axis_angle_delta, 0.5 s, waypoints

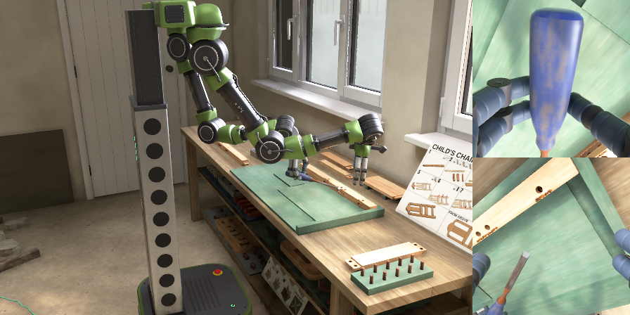R 606 -327 161, -1 20 -98, -43 -89 -17, 104, tips 0 -61 146, 12 60 147, -12 60 147. L 483 -88 83, 7 -12 -99, 85 52 0, 22, tips 0 19 144, 12 -21 146, -12 -20 146. Base. Camera -260 -1716 774, 26 91 -32, 96 -28 -3

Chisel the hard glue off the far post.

right position: 0.4 8.6 0.5; rotation: 0.94 0.34 -0.07 1.6; gripper: 9.0; thumb: 0.0 0.7 0.0; index: 0.0 -0.7 0.0; middle: 0.0 -0.7 0.0
left position: 2.3 6.0 2.3; rotation: 0.57 0.40 -0.72 7.0; gripper: 0.7; thumb: 0.0 -2.8 -1.3; index: 0.0 2.8 -1.3; middle: 0.0 2.8 -1.3
base: 0.0 0.0 0.0
